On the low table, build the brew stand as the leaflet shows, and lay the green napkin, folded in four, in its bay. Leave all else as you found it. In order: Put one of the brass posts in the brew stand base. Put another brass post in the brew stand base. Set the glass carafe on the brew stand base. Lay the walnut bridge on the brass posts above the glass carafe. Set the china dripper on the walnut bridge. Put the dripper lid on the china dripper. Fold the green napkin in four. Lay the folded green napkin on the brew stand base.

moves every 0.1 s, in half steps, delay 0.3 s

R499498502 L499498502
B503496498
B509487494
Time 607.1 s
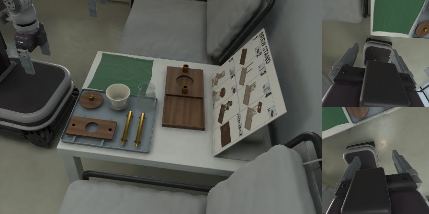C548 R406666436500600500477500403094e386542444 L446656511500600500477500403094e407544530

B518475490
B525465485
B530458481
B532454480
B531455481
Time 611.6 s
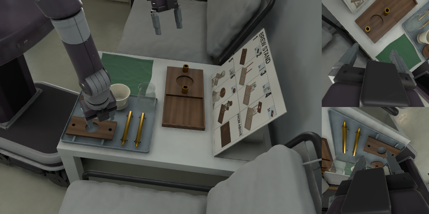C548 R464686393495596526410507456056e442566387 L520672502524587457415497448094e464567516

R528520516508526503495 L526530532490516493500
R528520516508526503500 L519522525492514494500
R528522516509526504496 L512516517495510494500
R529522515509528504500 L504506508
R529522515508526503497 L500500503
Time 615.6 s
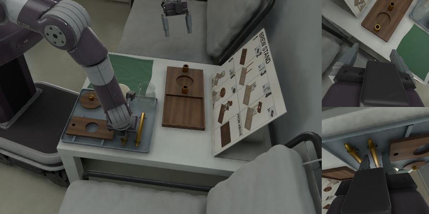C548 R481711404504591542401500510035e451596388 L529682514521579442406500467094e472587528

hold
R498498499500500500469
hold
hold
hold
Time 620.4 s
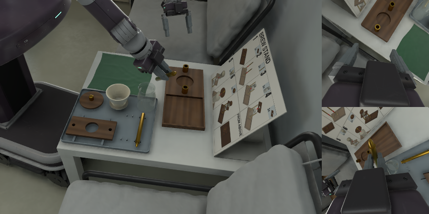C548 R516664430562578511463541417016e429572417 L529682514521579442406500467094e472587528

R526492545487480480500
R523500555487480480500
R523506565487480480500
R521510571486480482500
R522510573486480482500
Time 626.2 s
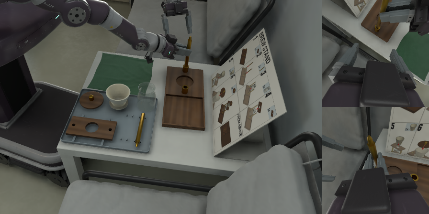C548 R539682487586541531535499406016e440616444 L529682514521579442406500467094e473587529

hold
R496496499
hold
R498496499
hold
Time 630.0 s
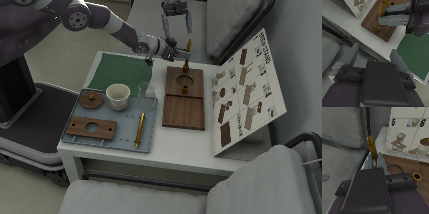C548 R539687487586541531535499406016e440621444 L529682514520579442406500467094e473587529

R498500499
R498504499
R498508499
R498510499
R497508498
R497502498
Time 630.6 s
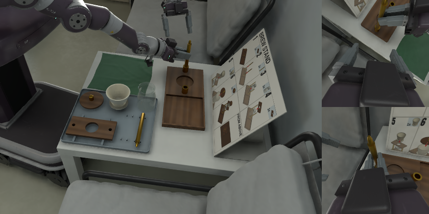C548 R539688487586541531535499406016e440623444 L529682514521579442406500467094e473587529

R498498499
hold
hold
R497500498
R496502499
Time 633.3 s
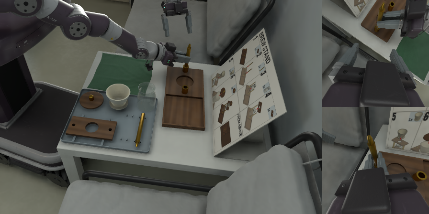C548 R539692487586539532535499406016e439628444 L529682514521579442406500467094e473587529

R496490499
R498490499
hold
hold
hold
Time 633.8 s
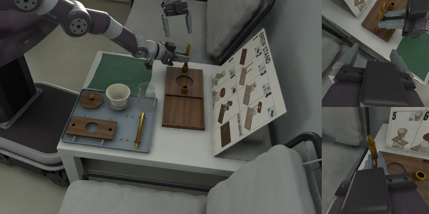C548 R538692487586541531535499406016e439626444 L529682514520579442406500467094e473587529

R498500499
R498504499
R498508499
R498510499
R498514499
R497520500
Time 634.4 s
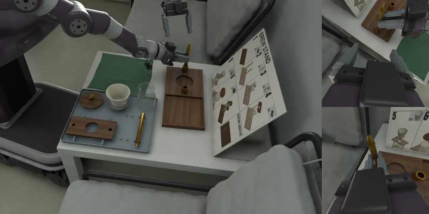C548 R539692487586541532535499406016e439627444 L529682514521579442406500467094e473587529

R497524498
R497526498
hold
hold
hold
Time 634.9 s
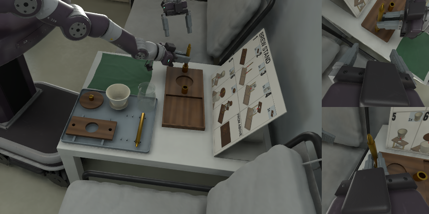C548 R539693488587538531534499406016e439630443 L529682514521579442406500467094e473587529

R494512498e509486504
R492504497
R492496497
R494492498499500504515
R497490498
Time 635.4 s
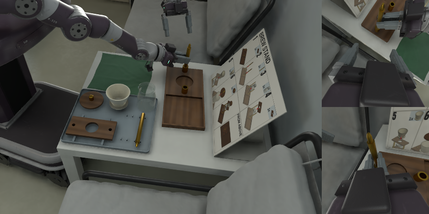C548 R539693488587539532535499406016e440628444 L529682514521579442406500467094e473587529

hold
hold
R498498499500500500507
hold
hold
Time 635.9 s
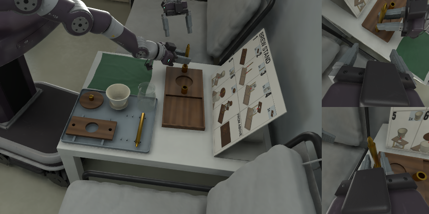C548 R539692487586541531535499406031e441625444 L529682514521579442406500467094e473587529

hold
R480490493
R462480484
R451468475500504503500
R446464466505508506500
R457462457510512513500
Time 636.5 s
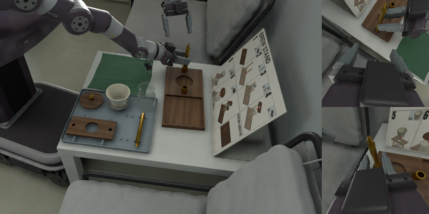C548 R536691486586541531535499406038e440619444 L529682514520579442406500467094e473587529

R473462449512518517500
R481462445514520518500
R480464444515522519500
R478464443515522519500
R478462443515522519500
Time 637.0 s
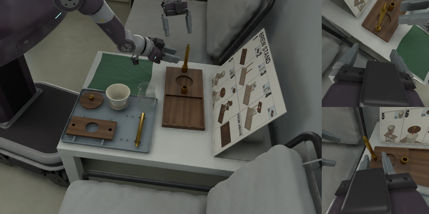C548 R525681475584547526524510403038e437598440 L529682514520579442406500467094e473587529

R478462443515522519500
R479464446515520519500
R479474449514520521500
R478484450514522521500
R480496454515522519500
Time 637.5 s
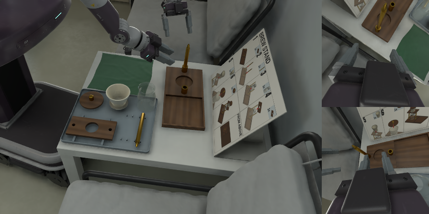C548 R519672460579559518501527404038e433581433 L529682514520579442406500467094e473587529

R481504455515522519500
R481506455515522519500
R481506455515522519500
R482508458514520521500
R482508458513520520500
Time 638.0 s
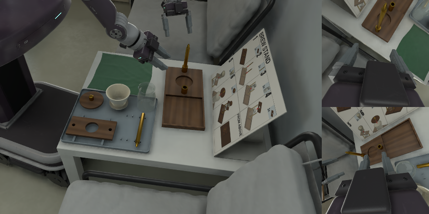C548 R514670447569571512476539411038e431574427 L529682514520579442406500467094e473587529

R482506458514520518500
R480506457515520519500
R481506455515520519500
R483508457515520519500
R480508460515522519500
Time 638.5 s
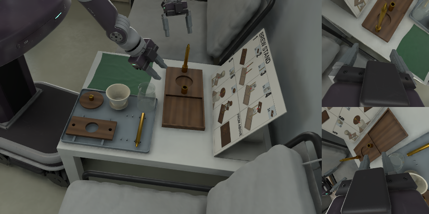C548 R509672436557581510452544424038e429574420 L529682514520579442406500467094e473587529

R481506463514522518500
R481506463514520518500
R479506461515520519503
R480508460515520519500
R483506459514520518496
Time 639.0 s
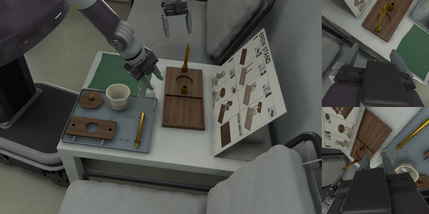C548 R504674425544589513430543442038e429574414 L529682514521579442406500467094e473587529

R482506461515520519500
R479508461515520519500
R479506461514520518500
R480508464514520518500
R483520469515520519500
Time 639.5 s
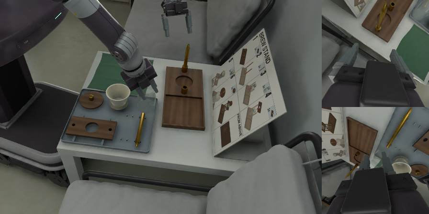C548 R499677414530593520414535464037e432575406 L529682514521579442406500467094e473587529

R488534476515520519503
R490546480515520519500
R491550483514520518495
R491550483514520518500
R491550483515520517500
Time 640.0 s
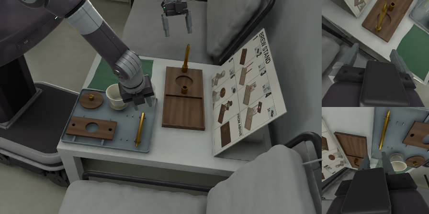C548 R495683406517594529403521486040e437582398 L529682514521579442406500467094e473587529

R492546484513518515500
R493538487510516513500
R493526492507512508500
R495516494504508505503
R495508496503504502500
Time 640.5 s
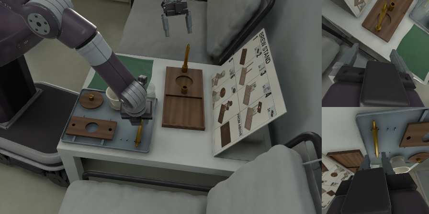C548 R493697401507592539400505506035e442596392 L529682514521579442406500467094e473587529

hold
R498500499500500500496
hold
hold
hold
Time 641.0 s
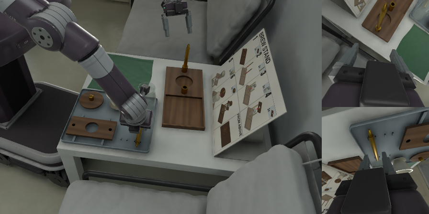C548 R492700400505591542401500511038e443599391 L529682514521579442406500467094e473587529

hold
R499504502
R498510503
R499518504
R499522504500500500503
R499524504
R501524506500500500496
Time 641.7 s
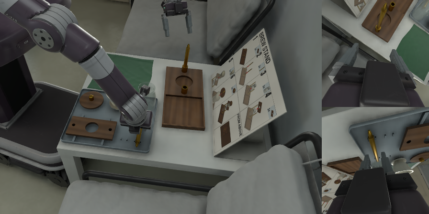C548 R493702401505591542401500511034e443601391 L529682514521579442406500467094e473587529

R501520506
R500516503
R500512500
R499508502
R499504502
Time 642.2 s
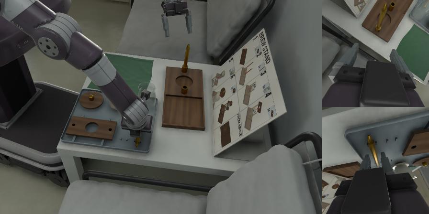C548 R493709403504591542401499511033e444607392 L529682514521579442406500467094e473587529

hold
hold
R498498499501500498468
hold
hold
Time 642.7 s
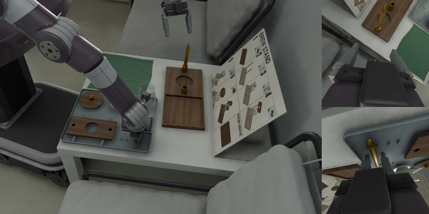C548 R493711403504591542401500511033e444609392 L529682514521579442406500467094e473587529

hold
hold
hold
hold
hold
hold
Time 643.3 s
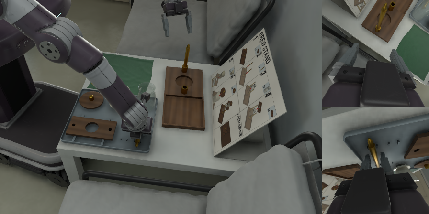C548 R493711403505591542401500511015e444609392 L529682514521579442406500467094e473587529

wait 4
R500500500
hold
hold
R498482496
R499462492
R500440487498500499500
R501426486496496499500
R507424485489492494500
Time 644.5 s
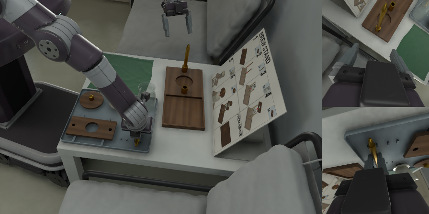C548 R493707402505591542401501511016e444605391 L529682514520579442406500467094e473587529

R511426483483488489500
R511426483481484488500
R511426486479484489500
R513432490477484487500
R514440495477482487500
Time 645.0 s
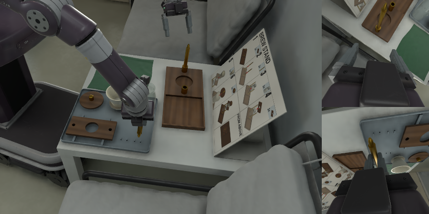C548 R495688398509595531400509502016e441586393 L529682514520579442406500467094e473587529

R518456509478484486500
R523472523478484486500
R525480529477484487500
R527480531477484487500
R525482529478484486500
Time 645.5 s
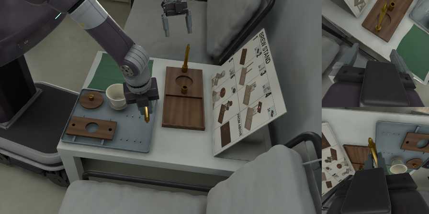C548 R500675399518598512403520483016e437574401 L529682514520579442406500467094e473587529

R527482528478484486500
R527482531478484486500
R528482532478484486500
R527482531480484487500
R527482531480484487500
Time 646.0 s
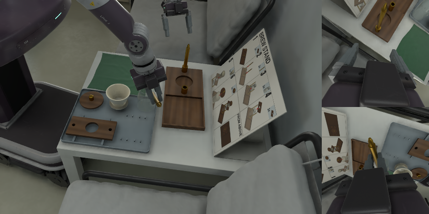C548 R508671407530595494410526464016e437572411 L529682514520579442406500467094e473587529

R526482532478484486500
R526482532478484486500
R527480531478484486500
R527480531478484486500
R526480532478484486500
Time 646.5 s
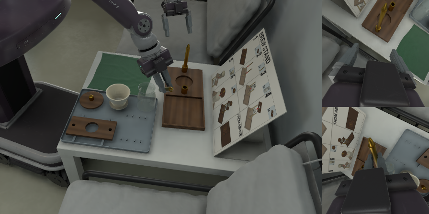C548 R516667416544588480421527445016e435575420 L529682514520579442406500467094e473587529

R526482532478484486500
R523490535477484485500
R521500541477484485500
R519508547478482486500
R518514552478482486500
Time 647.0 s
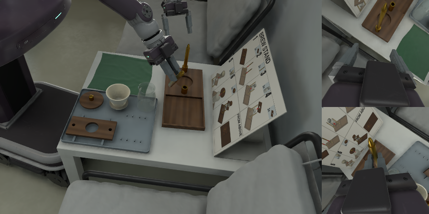C548 R524663425559575470434522428016e434582427 L529682514521579442406500467094e473587529

R517514553478484486500
R517514553478484486500
R518514552478484486500e507548533 Le503502502
R517514551478484486500
R514514551477484487500
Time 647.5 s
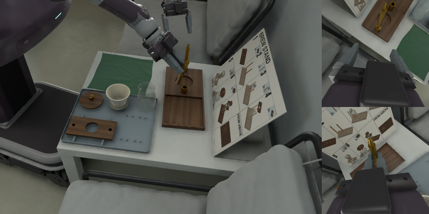C548 R530667440573559465449513415016e433596436 L529682514521579442406500467094e473587529

R514516548479484489500e513540533 Le503504502
R510524533486488492500
R506532515492494494500
R502532504
R500526500
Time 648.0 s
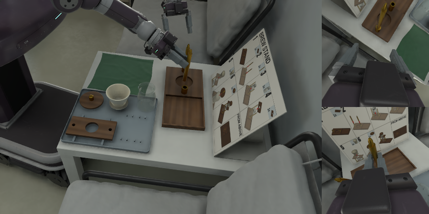C548 R535672453583544466462501408016e436608445 L529682514521579442406500467094e473586529

R498514499e508506503
hold
hold
hold
hold
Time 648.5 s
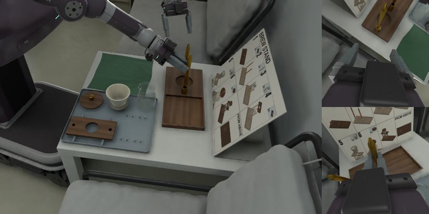C548 R536678454584543466463500407016e437613446 L529682514521579442406500467094e473586529

R498500499
R497502500498500499500
R499504502
R499506502500500497500
R497504500
hold
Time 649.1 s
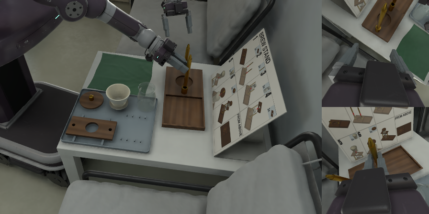C548 R535679454584542466463499407016e437615446 L529682514520579442406500467094e473586529

R498498499
R498498499498500499500
hold
hold
hold
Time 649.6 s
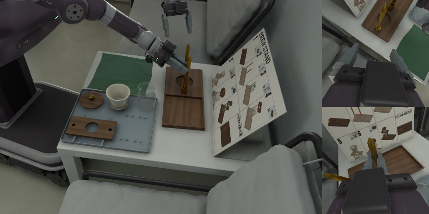C548 R535681454584542466463500407016e437617446 L529682514521579442406500467094e473586529

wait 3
R496496499
R494496498
hold
hold
R498500499
R498504499
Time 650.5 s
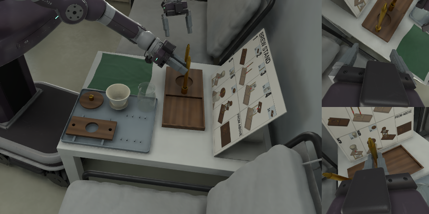C548 R535681454584541466463499407016e437616446 L529682514520579442406500467094e473586529

R497504500
R497504500
hold
hold
hold
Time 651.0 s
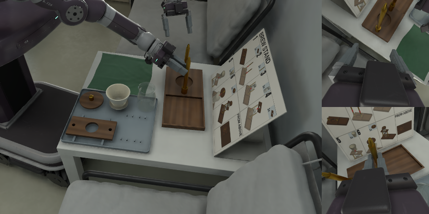C548 R535682454585541466463499407016e437618446 L529682514521579442406500467094e473586529

R497500500
R497504500
R497510500
R497514498
R497514498
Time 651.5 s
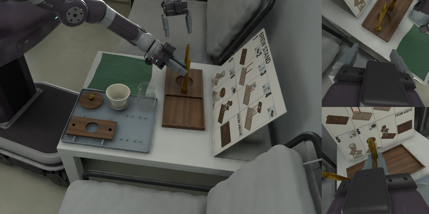C548 R535683454584541466463499407016e437619446 L529682514521579442406500467094e473586529

R497512498
R498512499
R497510500
R497506500
R496502499e511488506
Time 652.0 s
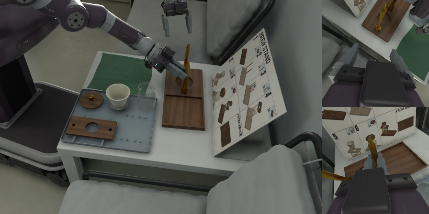C548 R535688454584541466463499407016e437624446 L529682514521579442406500467094e473586529

hold
hold
hold
R498504499
R498510499
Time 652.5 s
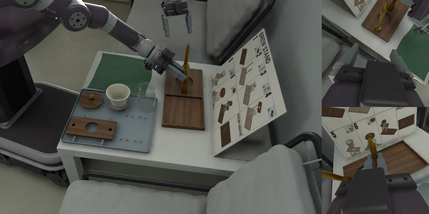C548 R535689454585541466463499407016e438623447 L529682514520579442406500467094e473586529

R497510498
R496508499
R496514499
R496518499
R496522499
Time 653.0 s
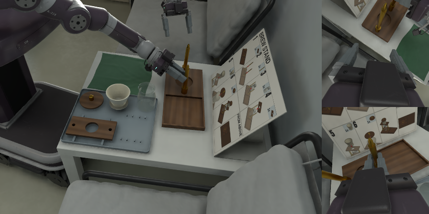C548 R535691454585540465462500407016e438626447 L529682514521579442406500467094e473586529

R496526499
hold
R494520498
R494518498504498505500
hold
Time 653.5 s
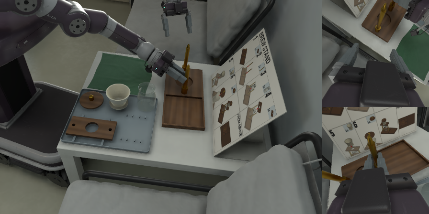C548 R536692454585539465462499407016e438629447 L529682514521579442406500467094e473587529

hold
R494510498e500504497 Le494506498
R493502500e501486498
R493494500e508476503
R496488499
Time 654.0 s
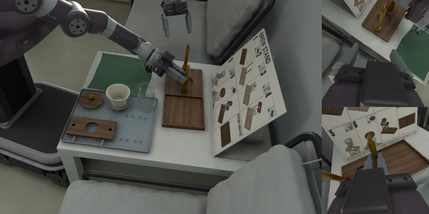C548 R535692454585539465463499407016e437629447 L529682514521579442406500467094e473587528

R496484499
R496484499
hold
R498492499
hold
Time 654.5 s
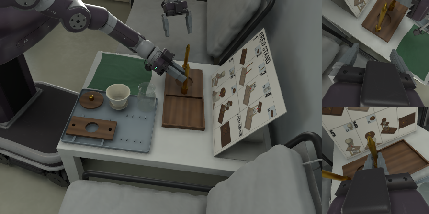C548 R535690454585541466463500407016e438624447 L529682514520579442406500467094e472587529

hold
R498502499
R498506499
R498508499
R498506499
R498506499
